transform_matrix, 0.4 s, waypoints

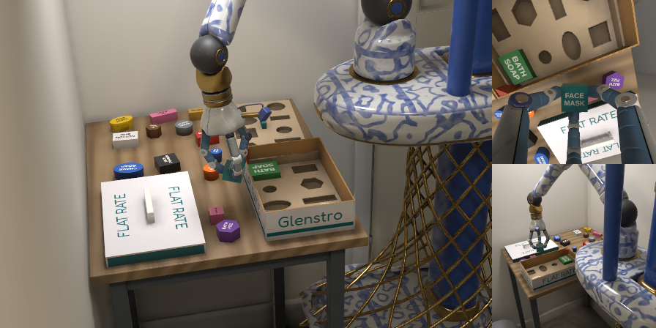R 459 216 107, -12 5 -99, 77 63 -6, 38, tips 0 -29 146, 26 16 146, -20 11 146. Base. Camera 656 1690 959, -13 -86 -50, -98 18 -5
matrix: -0.625 0.772 -0.116 0.459 0.773 0.633 0.051 0.216 0.112 -0.058 -0.992 0.107; gripper: 0.038; thumb: 0.000 -0.029 0.146; index: 0.026 0.016 0.146; middle: -0.020 0.011 0.146
base: 0.000 0.000 0.000

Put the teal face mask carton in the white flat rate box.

matrix: -0.212 0.977 -0.008 0.429 0.968 0.211 0.137 0.239 0.136 0.022 -0.990 0.130; gripper: 0.024; thumb: 0.000 -0.023 0.144; index: 0.019 0.010 0.143; middle: -0.014 0.009 0.144
